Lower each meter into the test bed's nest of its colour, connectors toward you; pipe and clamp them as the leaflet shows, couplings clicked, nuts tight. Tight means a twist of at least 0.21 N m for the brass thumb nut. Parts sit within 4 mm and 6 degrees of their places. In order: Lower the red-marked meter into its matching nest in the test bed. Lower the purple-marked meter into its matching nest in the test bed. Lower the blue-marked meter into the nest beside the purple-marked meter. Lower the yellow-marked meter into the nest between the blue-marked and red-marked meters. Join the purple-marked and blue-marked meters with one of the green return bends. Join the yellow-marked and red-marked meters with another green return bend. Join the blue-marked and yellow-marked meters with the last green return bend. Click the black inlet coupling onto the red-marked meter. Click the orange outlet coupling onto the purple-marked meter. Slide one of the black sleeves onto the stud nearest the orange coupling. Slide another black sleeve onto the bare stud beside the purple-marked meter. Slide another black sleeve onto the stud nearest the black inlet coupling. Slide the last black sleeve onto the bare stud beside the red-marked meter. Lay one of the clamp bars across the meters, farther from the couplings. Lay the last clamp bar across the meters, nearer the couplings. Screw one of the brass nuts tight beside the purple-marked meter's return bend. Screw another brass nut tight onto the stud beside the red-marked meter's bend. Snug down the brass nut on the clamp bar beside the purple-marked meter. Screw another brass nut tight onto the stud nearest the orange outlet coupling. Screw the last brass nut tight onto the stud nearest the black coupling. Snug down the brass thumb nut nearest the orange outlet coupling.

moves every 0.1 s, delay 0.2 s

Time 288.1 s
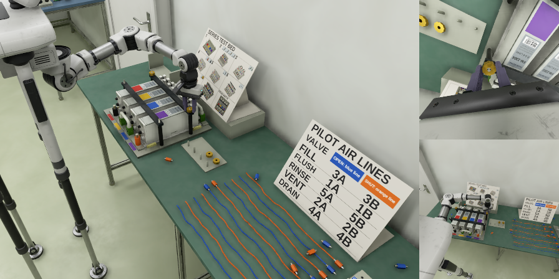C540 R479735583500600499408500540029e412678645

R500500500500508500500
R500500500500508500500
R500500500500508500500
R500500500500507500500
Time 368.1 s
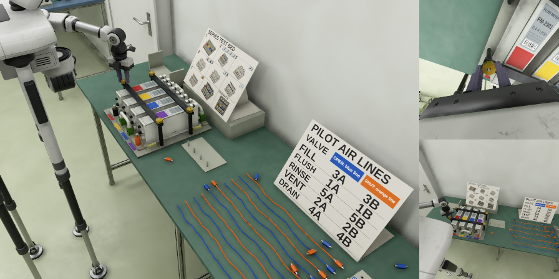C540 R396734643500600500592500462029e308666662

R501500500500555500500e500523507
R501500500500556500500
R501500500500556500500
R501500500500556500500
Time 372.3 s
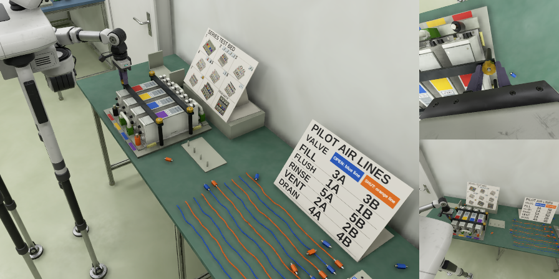C540 R396734643500600500444500583028e310689668

hold
R500500500500502500514
hold
R500500500500501500500
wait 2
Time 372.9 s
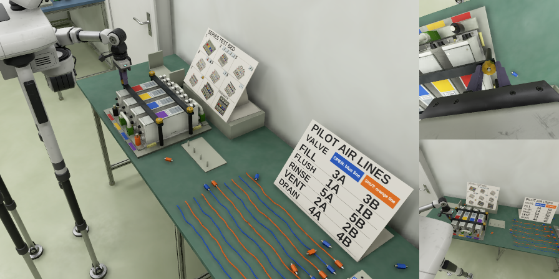C540 R396734643500600500447500585028e310690668

hold
R500498500
R500488499
R502478497e502477499
R508476488500498500500e510462499
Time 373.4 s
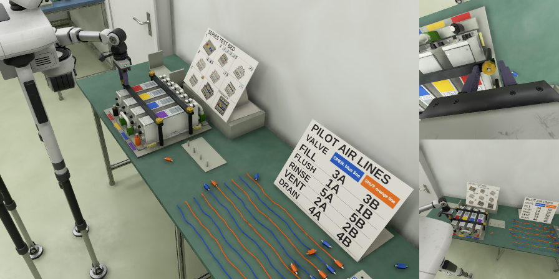C540 R396734643500600500447500585042e310690668

R515480477500496500500e521465503
R525489463500493500500e540472508
R532496452500491500500e556474510
R536499446500491500500e569479509
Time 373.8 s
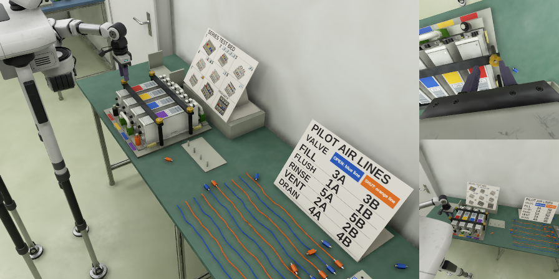C540 R399726638500600500445500584042e315678668

R536499444500491500500e573484506
R536500444499490500500
R537500444499490499500
R538500444499490499500e575487484
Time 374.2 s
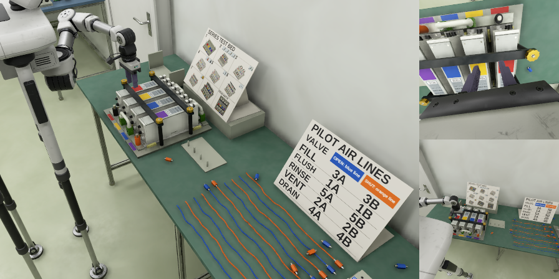C540 R413724618500600501435499576042e341669672

R537500444500490499500e578501481
R537500444500490499500e577508476
R537500445500490500500
R536500446499490500500
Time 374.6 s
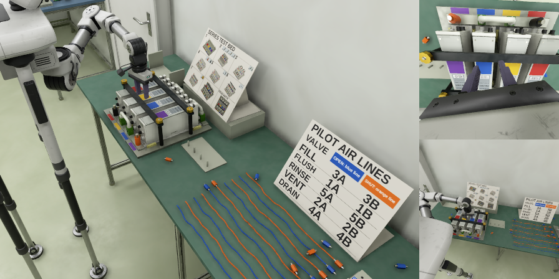C540 R428724595500600500425500566042e372664666

R534500449499491499500e556508464
R528502459500493499500e545514470
R520506470500495499500e531510477
R512509484500497499500
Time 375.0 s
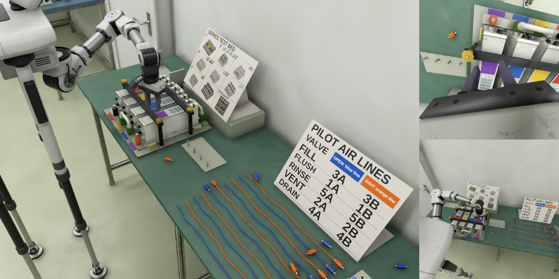C540 R442724572500600500416500555042e399664652

R505509493
R502506498
hold
hold
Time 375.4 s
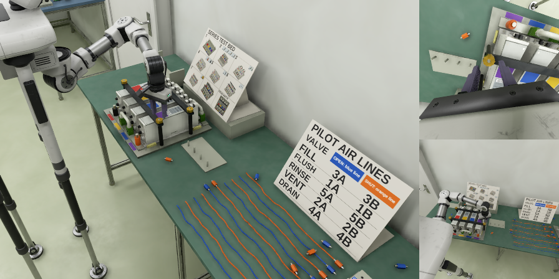C540 R448727564500600500414500551042e408668645

hold
R499509500
R497518499
R497519499
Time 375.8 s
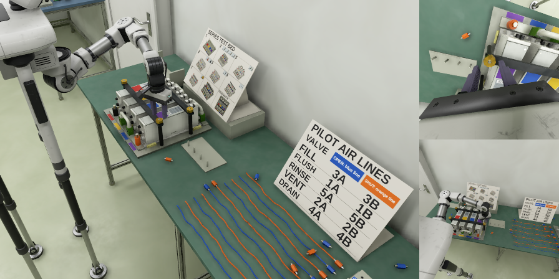C540 R448728564500600500414500551042e408668645

R498513499
R499507499
hold
hold
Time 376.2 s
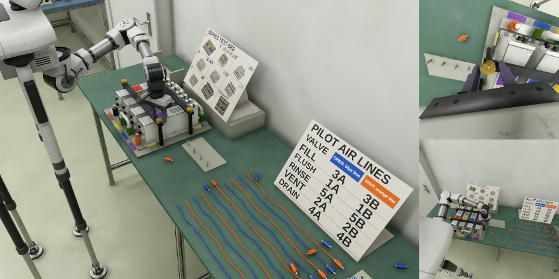C540 R447734563500600500414500551042e409671645

hold
R500499500500500500460
R500500500500500500460
R500500500500500500460
hold
R500500500500500500468
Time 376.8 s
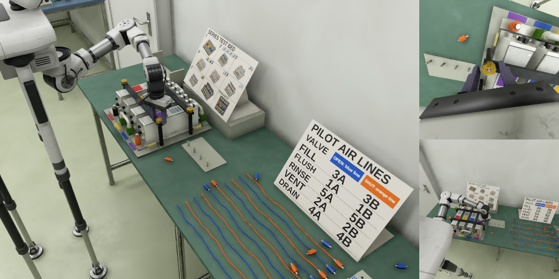C540 R447735563500600500414500551040e409671645

hold
R500500501500505500500
R500500501500512500500
R500500501500518500500
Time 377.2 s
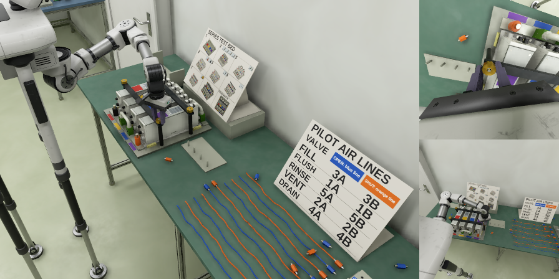C540 R447735563500600500414500551028e409671645

R500500500500521500500
R500500500500518500500
R500500500500513500500
R500500500500500500500
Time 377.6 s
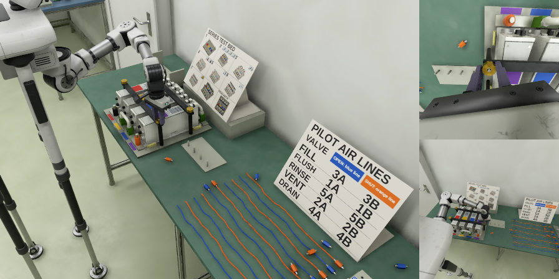C540 R447735563500600500428500570028e410672646

hold
hold
hold
hold
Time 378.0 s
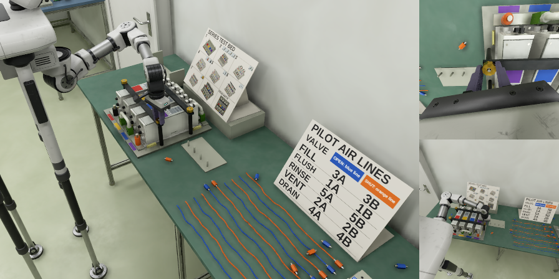C540 R447735563500600500430500572028e410673646

R500500500500500500500
R500500500500503500500
R500500500500507500500
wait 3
R500500500500502500514
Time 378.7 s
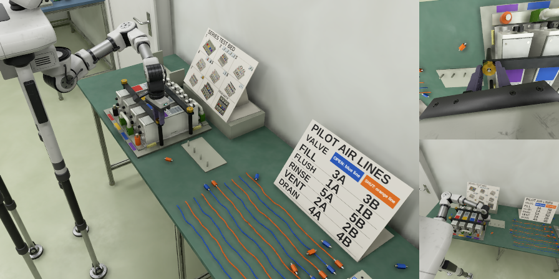C540 R447735563500600500434500575028e410673646

hold
hold
hold
R500495500
R500485500
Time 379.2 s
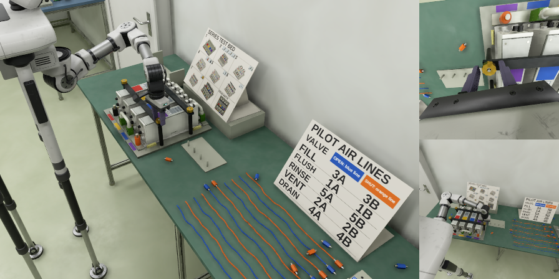C540 R447735563500600500435500576042e410673646

R498472500
R495461501
R488457503
R479458505
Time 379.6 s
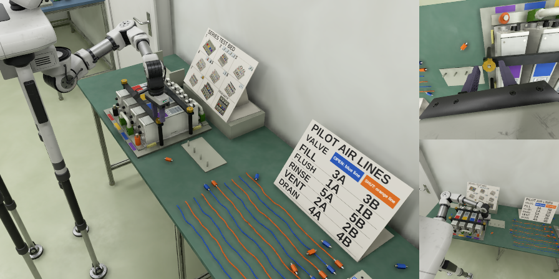C540 R447729563500600500435500576042e409671646

R471463506
R466468507
R467475507
R473482505
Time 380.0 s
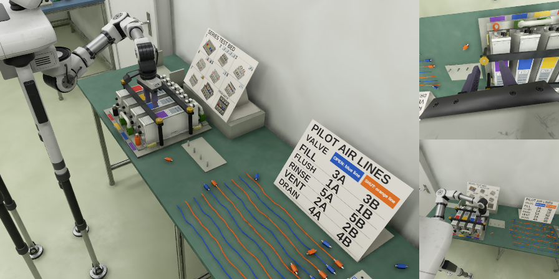C540 R439712565501600500435501576042e403663648

R481488503
R487492502
R493496501
R497498501
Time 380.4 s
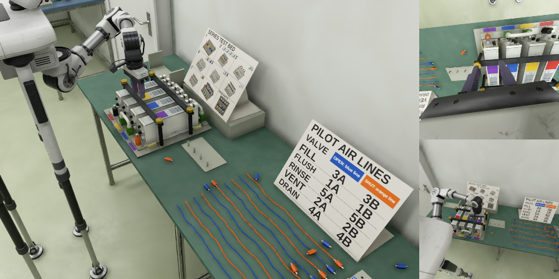C540 R428704567501600500435501576042e397659651

hold
hold
hold
hold
